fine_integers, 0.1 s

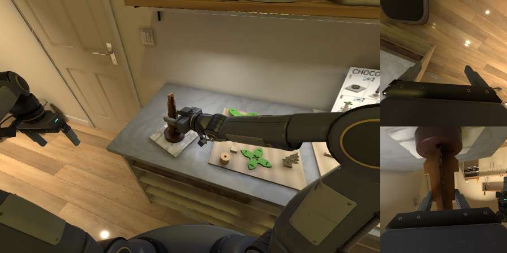R 514 61 997, 63 71 -31, -75 67 0, 52. L 400 463 976, 0 0 -100, 0 100 0, 110. Base. Camera 53 -1 1396, 70 -2 -71, -3 -100 0
51384,6133,99710,-7854,17556,5740,5249,39995,46284,97615,-1,-31395,0,11000,0,0,0

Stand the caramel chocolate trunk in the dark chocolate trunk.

51385,6111,99236,-7867,17570,5738,4728,39989,46266,97116,-1,-31396,17,11000,1,7,-1
